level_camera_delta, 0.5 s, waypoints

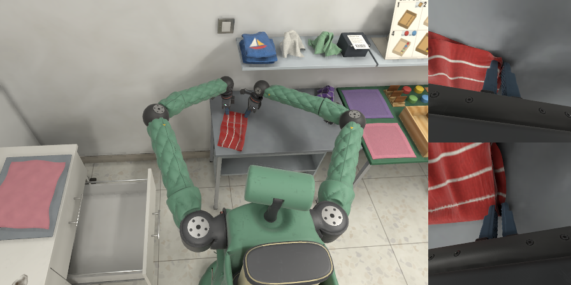R 234 1374 1269, -30 95 -8, 12 12 99, 9. L 123 1375 1291, 11 99 -6, 12 4 99, 9. Base. Camera 2120, 2 79 61, 100 -3 0

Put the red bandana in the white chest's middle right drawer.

R500494500500500500496 L500494499501500499499 B500500500
